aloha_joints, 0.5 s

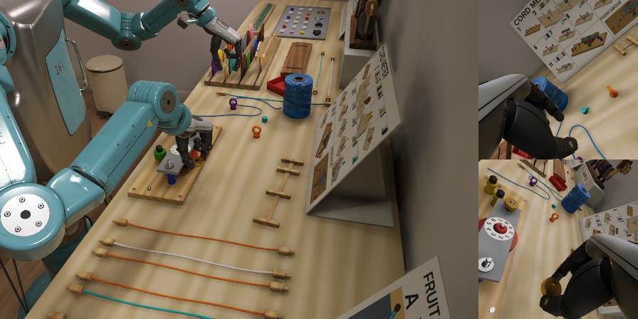R joints 28 52 -34 130 49 -71 13, 408 -187 120, 0 0 -100, 76 64 0, 12, tips 15 27 124, 16 65 125, 6 44 63. L joints 46 30 -30 109 36 -89 22, 536 180 175, 0 0 -100, -95 30 0, 17, tips 15 -25 124, 15 -69 126, 7 -44 74. Torso joints 325. Base. Camera 376 -909 643, 14 79 -59, 98 -18 -1
[0.797, 0.518, -0.529, 1.897, 0.627, -1.555, 0.378, 0.18, 0.015, -0.025, 0.124, 0.015, -0.069, 0.126, 0.007, -0.044, 0.074, 0.488, 0.904, -0.588, 2.266, 0.863, -1.238, 0.231, 0.13, 0.015, 0.027, 0.124, 0.016, 0.065, 0.125, 0.006, 0.044, 0.063, 0.325, 0.000, 0.000, 0.000]

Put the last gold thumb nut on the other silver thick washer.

[0.797, 0.518, -0.529, 1.897, 0.627, -1.555, 0.378, 0.17, 0.016, -0.025, 0.124, 0.015, -0.069, 0.126, 0.007, -0.044, 0.074, 0.490, 0.843, -0.696, 2.401, 0.855, -1.288, 0.173, 0.00, 0.016, 0.039, 0.121, 0.017, 0.053, 0.122, 0.006, 0.044, 0.063, 0.325, 0.000, 0.000, 0.000]
